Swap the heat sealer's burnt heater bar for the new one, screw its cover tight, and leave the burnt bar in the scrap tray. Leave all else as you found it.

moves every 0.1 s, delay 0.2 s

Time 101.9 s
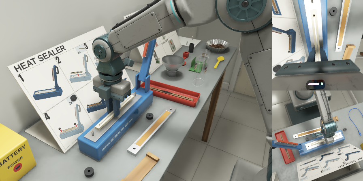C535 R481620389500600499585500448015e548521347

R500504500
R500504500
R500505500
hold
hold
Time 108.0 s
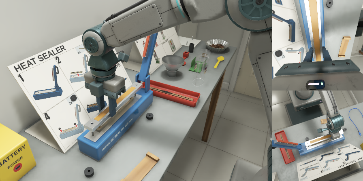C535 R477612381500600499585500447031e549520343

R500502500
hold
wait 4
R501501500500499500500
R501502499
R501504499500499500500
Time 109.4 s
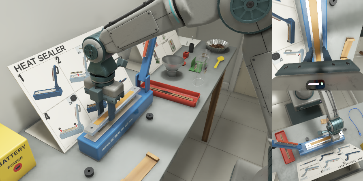C535 R477616381499600499586500449031e548521344

R500504500
R500504500
R500504500
R500504500
R500504500
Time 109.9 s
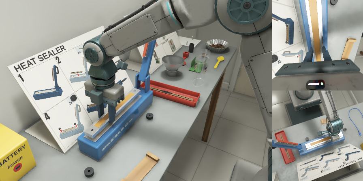C535 R477619381499600499586500448031e547521345

R500504500
R500504500
R500504500
R500504500
R500505500
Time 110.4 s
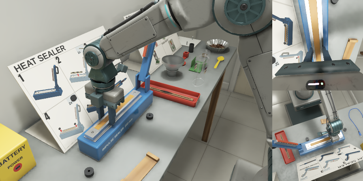C535 R477621381500600499586500448031e546522345

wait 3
R500504500
hold
hold
R500503500
R500502501500500500514
R500502501500500500507
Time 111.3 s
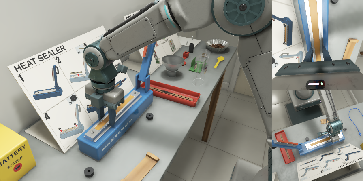C535 R477621381500600499586500448031e546522345

hold
hold
R500499500501500501493
R500492500501500501504
R501485500501500501514
R507479503500499501500
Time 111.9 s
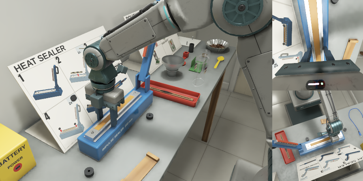C535 R477622381500600499586500448044e545522345

R515482507500496500486
R521488511500485500500
R524490513500473500500
R529492516500467500500
R534493519500466499500
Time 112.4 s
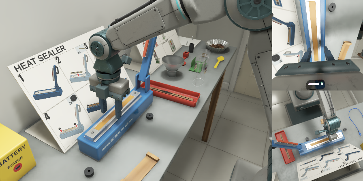C535 R480615383499600500588501452044e551519344

R537495520500465499500
R536498520500465500500
R533501519500465500500
R530503518500466500500
R525508517500466500500
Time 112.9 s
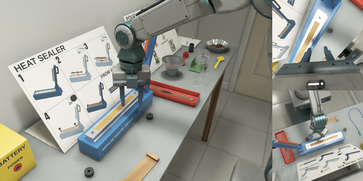C535 R498612393500600499599501514044e562515345

R522513516500467500500
R518522515500469499500
R515529514501472499500
R509532512501476500500
R504530508500481500500
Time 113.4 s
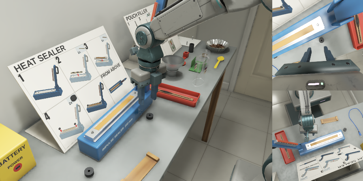C535 R510617401500600499575501566044e566515348

R500523505500487500500
R498516503500492500500
R499507501
hold
R500500500
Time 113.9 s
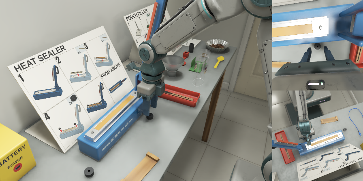C535 R512630405500600499552500585044e562518356

hold
hold
R500509499500500500497
R500518499
R500520499
R500514500
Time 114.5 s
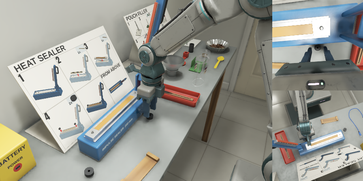C535 R512631405500600499552500586041e562519356

R500506500
hold
R500500500
R500500499500500500475
hold
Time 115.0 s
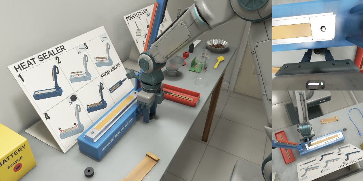C535 R512638405500600499552500586041e559521359

R500500500
hold
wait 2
R500493500
R500486500
R500477499
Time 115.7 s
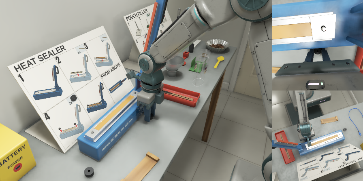C535 R512638405500600499552500586026e559521359

R499472498500502500500
R497466498500508500500
R495462498500515500500
R493460500500519500500
R492461503500519500500
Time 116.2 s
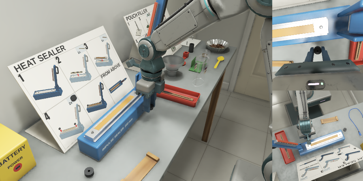C535 R511624404500600500558500582026e563517354

R489467508500519500500
R487474512500519500500
R485482517500519500500
R483488520500519500500
R483494520500519500500
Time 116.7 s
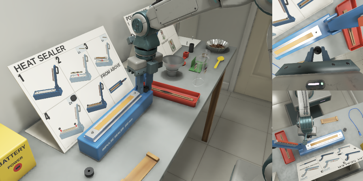C535 R506607408500600500582500558026e565516349

R484499518500518500500
R489503514500515500500
R492506510500511500500
hold
R499502502
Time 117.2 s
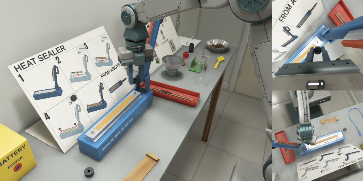C535 R499606417500600499595500531026e557520356

hold
R500500500
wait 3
R500501500
R501507501
R501514501
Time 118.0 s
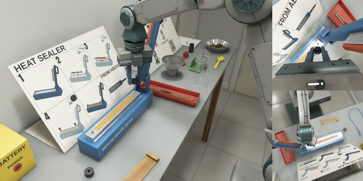C535 R498607417500600499596500529026e556521357

R501518501
R500518500
R500514500
R500510500
R500506500
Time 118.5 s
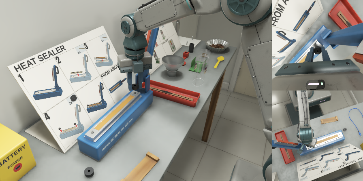C535 R499614418500600499596500529026e555522358

R500504500
R500502500
R500502500
R500502500
R500503500
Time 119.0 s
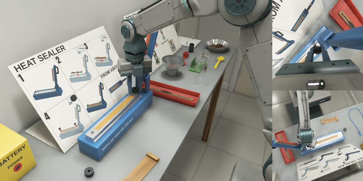C535 R499617418500600499596500529026e554523359

R500503500
R500503500
hold
hold
R500502500
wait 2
R500502500500524500500
R500502500500547500500
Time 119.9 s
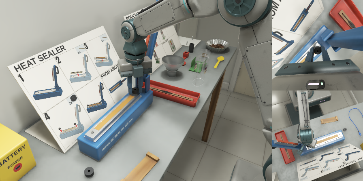C535 R499617418500600499596500529026e554523359

R500503500500559500500
R500503500500560500500
R500503500500561500500
R500503500500561500500
R500503500500560500500
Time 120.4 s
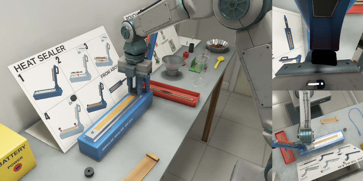C535 R499617418500600499586500450026e551523356

R501503500500556500500
R501503500500537500500
R501502500500516500500
R501500500500504500500
R501498500
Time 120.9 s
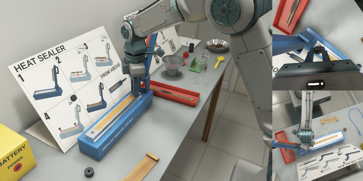C535 R499617418499600500520500402026e547524353

R501497500
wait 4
R500499500
R500500500500500500514
R500500500500500500509
R500500500500496500500
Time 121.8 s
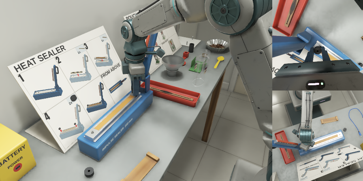C535 R499617418499600500519500402028e547524352

R500500499500477500500
R500500499500456500500
R500500500500443500500
R500500500500440500500
R500500500500440500500
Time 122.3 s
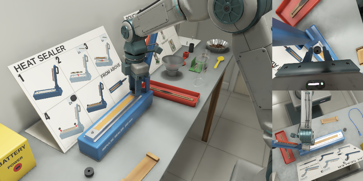C535 R499617418499600500556500417035e548523353

R500500500500441500500
R500500500500441500500
R500500500500444500500
R500500500500463500500
R500500500500488500481
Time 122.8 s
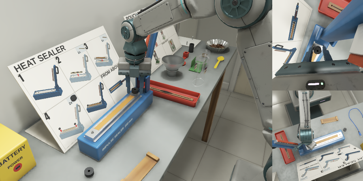C535 R499617418500600499600500506035e552523357

R500500500500521500500
R500500500500545500500
R500500500500557500500
R500500500500560500500
R500500499500560500500
